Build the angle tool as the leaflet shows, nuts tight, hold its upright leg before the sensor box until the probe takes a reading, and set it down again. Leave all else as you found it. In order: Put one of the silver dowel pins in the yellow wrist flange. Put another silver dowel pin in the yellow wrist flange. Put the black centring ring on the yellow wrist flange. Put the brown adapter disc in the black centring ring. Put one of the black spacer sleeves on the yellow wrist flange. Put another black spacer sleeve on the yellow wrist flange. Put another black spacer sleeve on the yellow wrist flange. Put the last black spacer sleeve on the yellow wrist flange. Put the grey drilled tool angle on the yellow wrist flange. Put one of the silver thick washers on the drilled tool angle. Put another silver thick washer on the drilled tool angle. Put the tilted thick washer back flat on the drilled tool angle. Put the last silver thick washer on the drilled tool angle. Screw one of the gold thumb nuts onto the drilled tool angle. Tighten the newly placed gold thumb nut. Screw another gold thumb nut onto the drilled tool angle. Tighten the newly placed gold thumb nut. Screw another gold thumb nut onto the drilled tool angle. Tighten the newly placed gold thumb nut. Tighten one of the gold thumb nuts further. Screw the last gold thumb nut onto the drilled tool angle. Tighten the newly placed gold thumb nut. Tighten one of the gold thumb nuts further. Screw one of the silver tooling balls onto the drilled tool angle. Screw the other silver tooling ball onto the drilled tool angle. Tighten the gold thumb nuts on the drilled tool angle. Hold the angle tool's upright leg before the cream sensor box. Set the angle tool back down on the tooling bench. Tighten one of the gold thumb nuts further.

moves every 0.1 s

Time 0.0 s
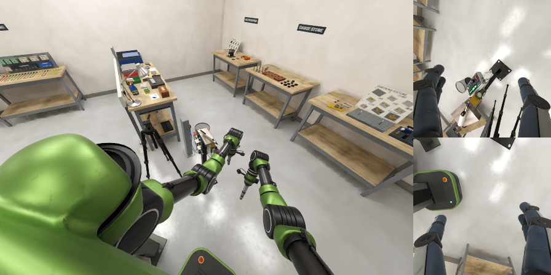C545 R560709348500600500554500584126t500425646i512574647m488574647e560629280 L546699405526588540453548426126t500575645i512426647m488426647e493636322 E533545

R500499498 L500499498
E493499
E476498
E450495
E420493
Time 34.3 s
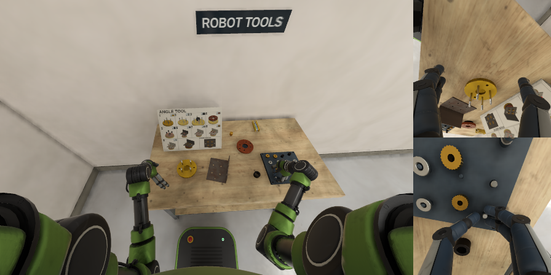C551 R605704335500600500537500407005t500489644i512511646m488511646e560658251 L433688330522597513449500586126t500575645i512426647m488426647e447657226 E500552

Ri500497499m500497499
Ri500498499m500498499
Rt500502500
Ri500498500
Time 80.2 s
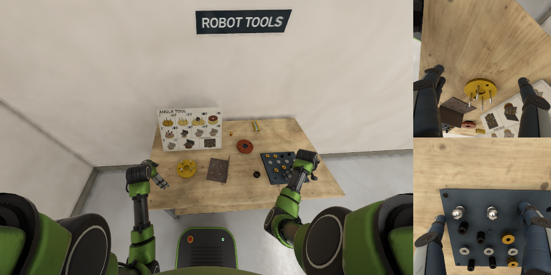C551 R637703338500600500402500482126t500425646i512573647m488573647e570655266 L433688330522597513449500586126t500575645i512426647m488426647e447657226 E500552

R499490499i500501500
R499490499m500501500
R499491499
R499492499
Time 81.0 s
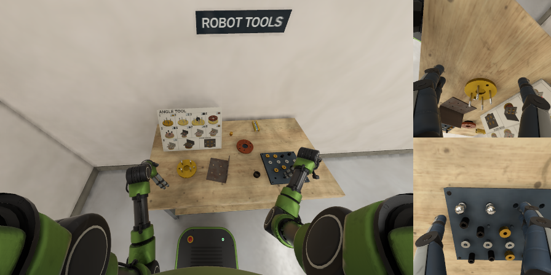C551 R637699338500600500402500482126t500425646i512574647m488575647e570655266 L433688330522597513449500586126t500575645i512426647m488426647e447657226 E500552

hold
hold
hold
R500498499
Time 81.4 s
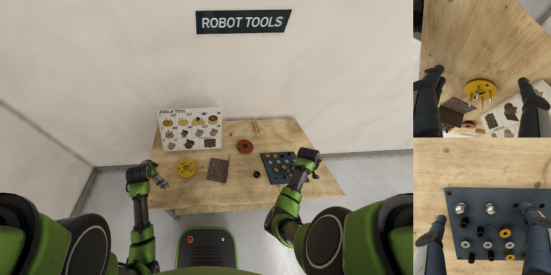C551 R637699338500600500402500483126t500425646i512574646m488573646e570655266 L433688330522597513449500586126t500575645i512426647m488426647e447657226 E500552

R500493499
R499485499i500501500m500501501
R495476499
R489470500
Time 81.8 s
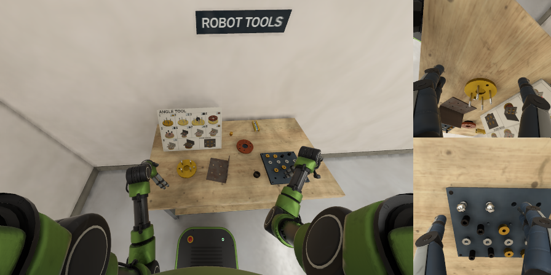C551 R637695338500600500402500483126t500425646i512574646m488575646e570654266 L433688330522597513449500586126t500575645i512426647m488426647e447657226 E500552

R474469501
R460471503
R447476506500497501500m500499500
R439481508500494501500i500500501
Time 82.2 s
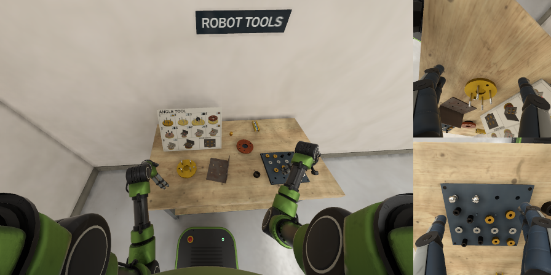C551 R629687339501600500402501483126t500425646i512574646m488575647e567655265 L433688330522597513449500586126t500575645i512426647m488426647e447657226 E500552

R434487508500491501500m500499500
R432494508500490501500
R432497508500490501500i500499500
R433499509500490501500
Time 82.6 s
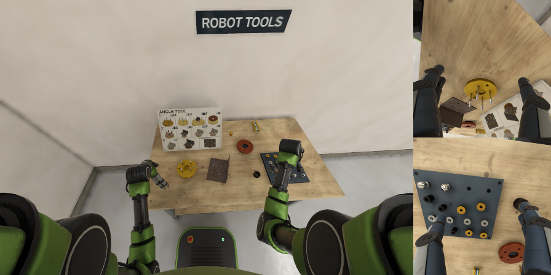C551 R606684342500600500404500472126t500425646i512574647m488573647e561657261 L433688330522597513449500586126t500575645i512426647m488426647e447657226 E500552

R433499508500490500500
R433500508500490500500
R433500508500490501500
R433500508500490501500
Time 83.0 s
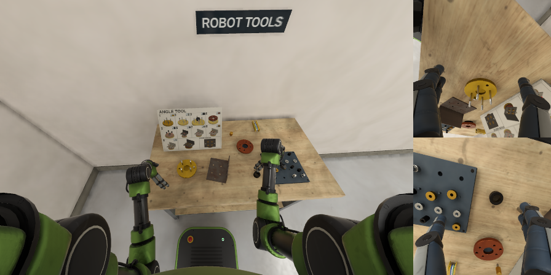C551 R585683345501600500407501462126t500425646i512574647m488573647e556657258 L433688330522597513449500586126t500575645i512426647m488426647e447657226 E500552

R431500510500489501500
R428499512500489501500
R427499513500489501500m500501500
R427499513500490501500
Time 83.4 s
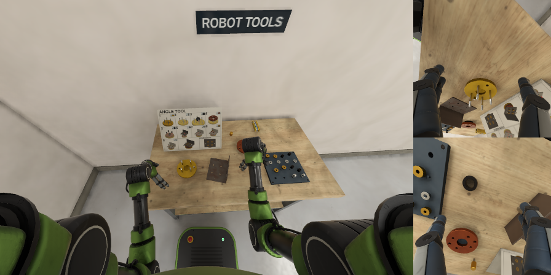C551 R563683349501600500413501452126t500425646i512574647m488574647e553657259 L433688330522597513449500586126t500575645i512426647m488426647e447657226 E500552

R428499512500490501500m500501499
R428497511500490501500
R429498510500490501500i500500499
R430499510500489501500
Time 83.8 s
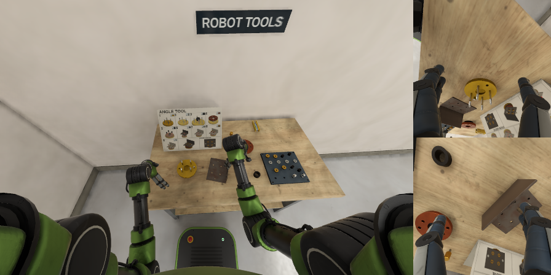C551 R540683353501600500418500442126t500425646i512574647m488574646e548656264 L433688330522597513449500586126t500575645i512426647m488426647e447657226 E500552

R431500509500490501500
R430499508500490501500
R431498507500490501500i500501500
R432498506500489501500m500500501
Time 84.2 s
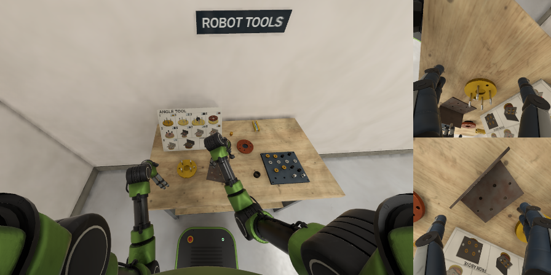C551 R518683356501600500425500434126t500425646i512574646m488575646e541654270 L433688329522597513449500586126t500575645i512426647m488426647e448657226 E500552

R433500506500489501500
R434501507500490501500m500499501
R434501509500492501500
R434499510500494501500i500500501
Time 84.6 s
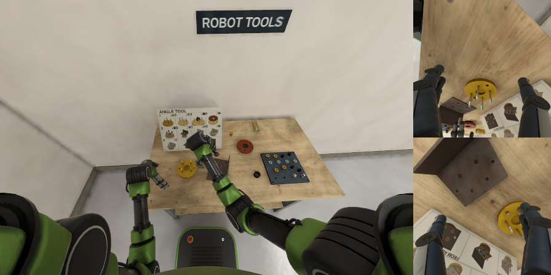C551 R497684358500600499433500426126t500425646i512574646m488575647e532650276 L433688329522597513449500586126t500575645i512426647m488426647e448657226 E500552

R433498512m500499500
R434499513
R439505512m500499500
R448513510
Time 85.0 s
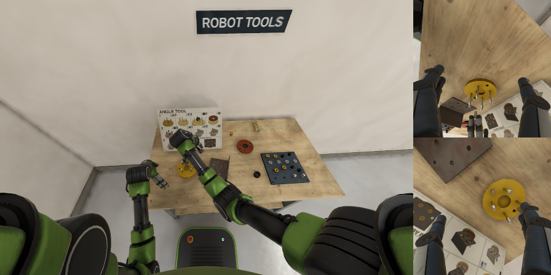C551 R476684362500600499435500424126t500425646i512574647m488574647e520642284 L433688329522597513449500586126t500575645i512426647m488426647e448657226 E500552

R464523506
R479530503
R491532501
R498530500
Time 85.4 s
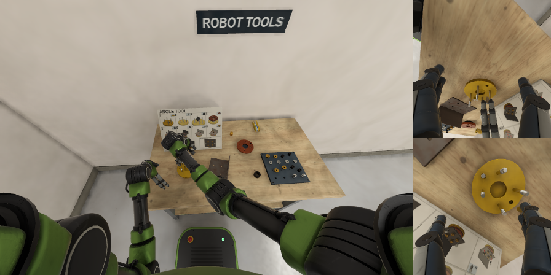C551 R467691364500600499435500424126t500425646i512574647m488573647e514637287 L433688329522597514449500586126t500575645i512426647m488426647e448657226 E500552

R500524500i500500499m500501500
R501519499
Ri500500499
R501505499
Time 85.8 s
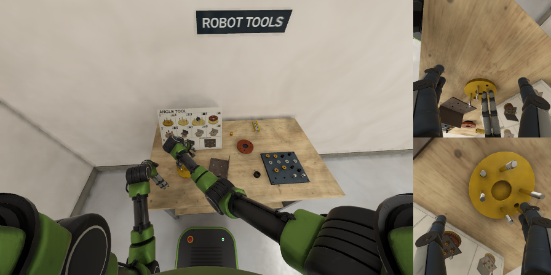C551 R466699364500600499435499424126t500425646i512574646m488574647e513637288 L433688329522597513449500586126t500575645i512426647m488426647e448657226 E500552

hold
hold
hold
hold
Rm500500499
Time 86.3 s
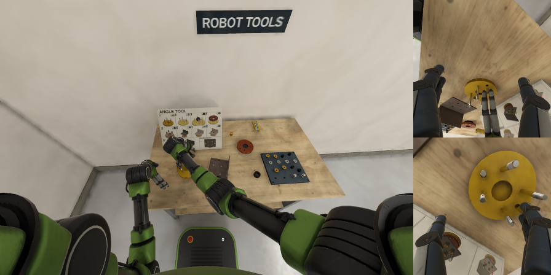C551 R466700364500600499435499424126t500425646i512574646m488574647e514637288 L433688329522597513449500586126t500575645i512426647m488426647e448657226 E500552

hold
Rm500500499
Ri500501500
hold
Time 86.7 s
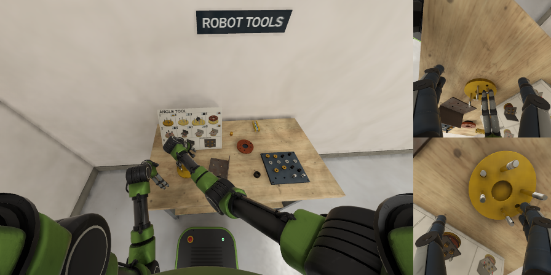C551 R466700364500600499435499424126t500425646i512574646m488574646e514637287 L433688329522597513449500586126t500575645i512426647m488426647e448657226 E500552

Rm500500501
hold
Ri500500501
hold
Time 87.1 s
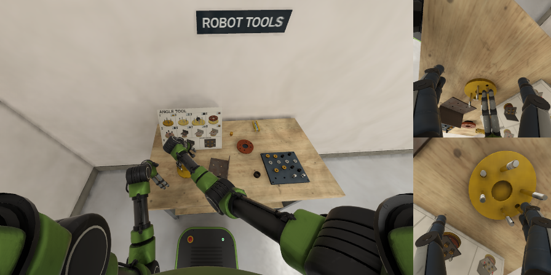C551 R466700364500600499435499424126t500425646i512575646m488574647e514637287 L433688329522597513449500586126t500575645i512426647m488426647e448657226 E500552

hold
Ri500499500
hold
hold
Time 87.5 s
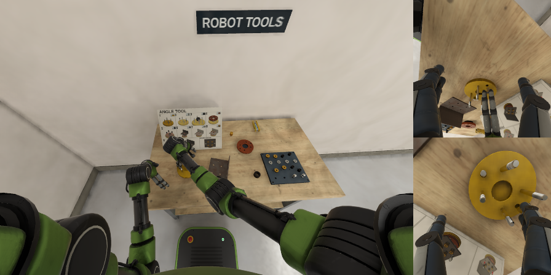C551 R466700364500600499435499424126t500425646i512574647m488574647e514637287 L433688329522597513449500586126t500575645i512426647m488426647e448657226 E500552

R501500499
R501502498
R501505498
R501506497
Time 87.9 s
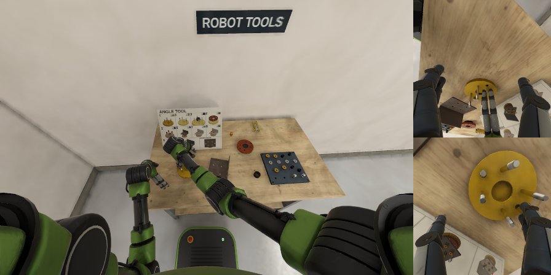C551 R466700364500600499435499424126t500425646i512574647m488574647e514637287 L433688329522597513449500586126t500575645i512426647m488426647e448657226 E500552

R501505498
R501503499
hold
hold
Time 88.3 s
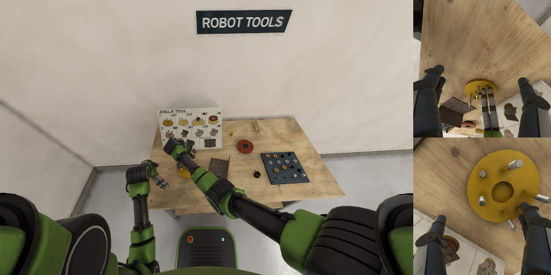C551 R466702364500600499435499424126t500425646i512574647m488574647e514637287 L433688329522597513449500586126t500575645i512426647m488426647e448657226 E500552

hold
Ri500500499
hold
Rm500499499
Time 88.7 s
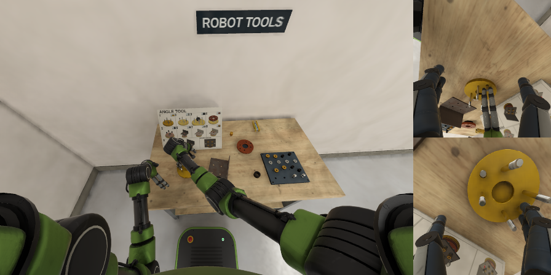C551 R466702364500600499435499424126t500425646i512573646m488574647e514637287 L433688329522597513449500586126t500575645i512426647m488426647e448657226 E500552

hold
Ri500501500m500500499
hold
Ri500501500m500501500
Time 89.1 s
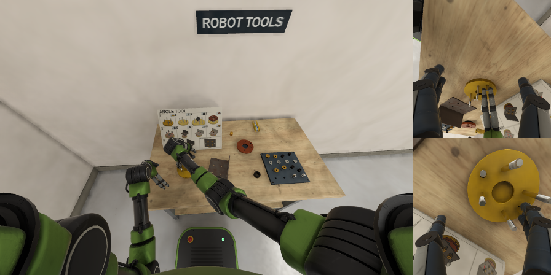C551 R466702364500600499435499424126t500425646i512574646m488573646e514637287 L433688329522597513449500586126t500575645i512426647m488426647e448657226 E500552

hold
hold
hold
R501500499i500500501m500500501
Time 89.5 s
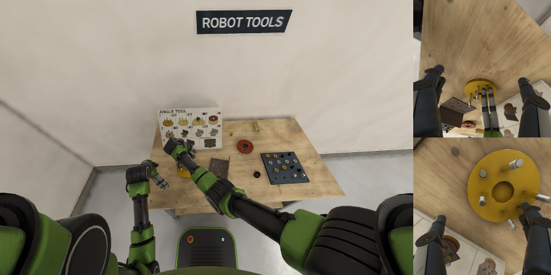C551 R466702364500600499435499424126t500425646i512575646m488574646e514637287 L433688329522597513449500586126t500575645i512426647m488426647e448657226 E500552

R501501499
Rm500500501
R501501499
R501502498i500499500
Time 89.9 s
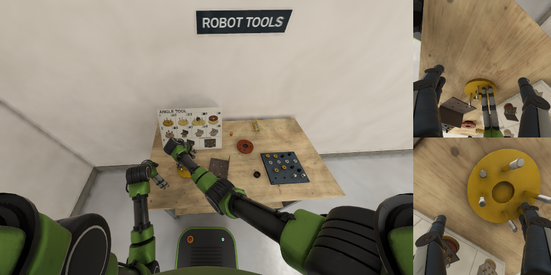C551 R466703364500600499435499424126t500425646i512575647m488574647e514637287 L433688329522597513449500586126t500575645i512426647m488426647e448657226 E500552

R501503498i500499500
R501503499
R501503499
R501503499
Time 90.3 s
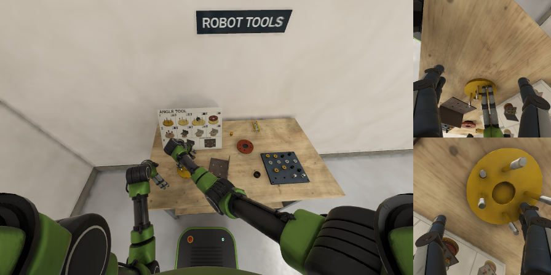C551 R466704364500600499435499424126t500425646i512574647m488574647e513637287 L433688329522597513449500586126t500575645i512426647m488426647e448657226 E500552

R501503499m500499500
R501502499
R501501499i500500499
Rm500500499
hold
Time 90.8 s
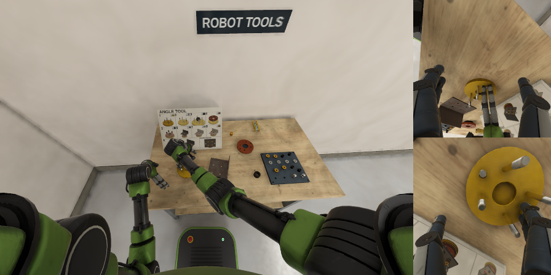C551 R466705364500600499435499424126t500425646i512573647m488574647e513637288 L433688329522597514449500586126t500575645i512426647m488426647e448657226 E500552

hold
hold
hold
Ri500510496
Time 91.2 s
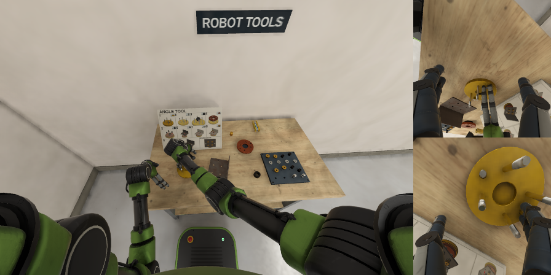C551 R466705364500600499435499424126t500425646i512574646m488574646e513637288 L433688329522597513449500586126t500575645i512426647m488426647e448657226 E500552

Ri500516492
Ri500520489
Ri500512493
Ri500498501m500499501
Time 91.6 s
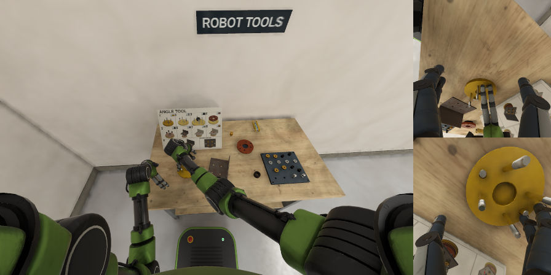C551 R466705364500600499435499424126t500425646i512591638m488574646e513637288 L433688329522597513449500586126t500575645i512426647m488426647e448657226 E500552

Ri500490506
Ri500490506
Ri500494503
hold
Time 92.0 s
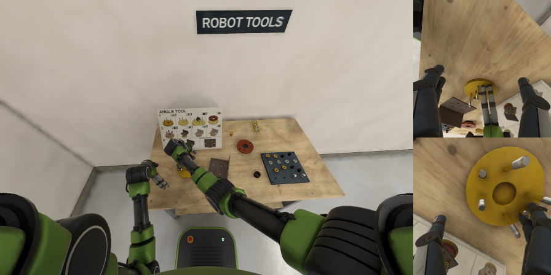C551 R466705364500600499435499424126t500425646i512582643m488574646e513637288 L433688329522597513449500586126t500575645i512426647m488426647e448657226 E500552

hold
R501493499i500499500
R501485499
R500473498
R500464497
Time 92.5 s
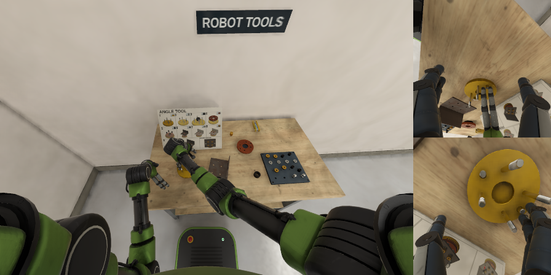C551 R467701364500600499435499424126t500425646i512581643m488574647e514637287 L433688329522597513449500586126t500575645i512426647m488426647e448657225 E500552

R504459496
R511459496
R526464494500499499500i500501501
R542471491
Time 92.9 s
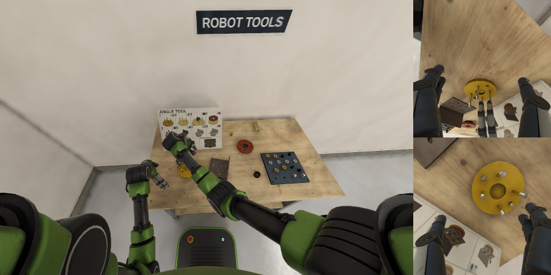C551 R469689363500600500436500423126t500425646i512581643m488574647e516639286 L433688329522597513449500586126t500575645i512426647m488426647e448657226 E500552

R556481487500498500500
R564489484500498500500
R567495483500497500500i500499500
R564497484
